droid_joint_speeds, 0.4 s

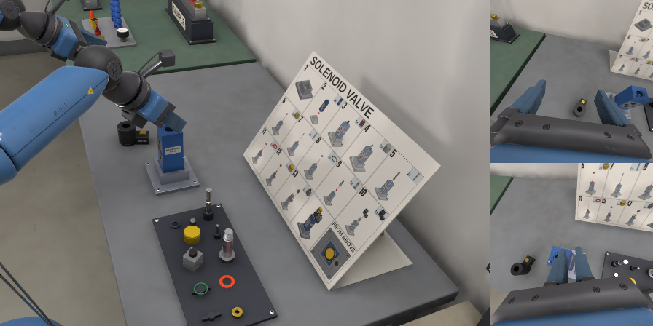R joints -37 5 93 -14 -59 -159, 530 70 174, 63 22 -75, 33 -94 0, 18. L joints 22 -23 121 18 -46 152, 456 311 218, 81 8 -58, 4 -100 -8, 94. Torso joints 845. Base. Camera 284 -674 709, 38 68 -63, 90 -44 7

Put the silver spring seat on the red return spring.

[0.14, -0.17, -0.11, -0.36, 0.07, 0.62, 0.81, 0.01, 0.00, 0.00, 0.01, 0.00, -0.01, 0.00, 0.000, 0.000, 0.000, 0.000]
